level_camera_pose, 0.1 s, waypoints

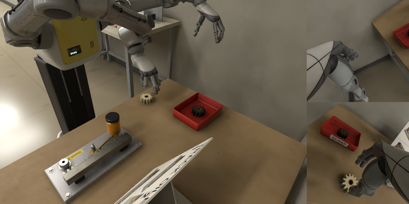R -13 469 715, 1 100 0, 56 -1 -83, 64, tips 12 11 134, 25 91 136, 7 91 135, -11 43 71. L 254 331 946, 0 100 0, -80 0 60, 104, tips 9 10 133, 25 -112 135, 7 -113 135, -11 -113 131. Base. Camera 542, 1 61 79, 100 -1 0
R497617429501600500556499417064t500500500i500500500m500500500r500500500 L563583486500600500420500560104t500500500i500500500m500500500r500500500 B500500500

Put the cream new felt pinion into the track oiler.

R494619430500600500556500417064m500501500
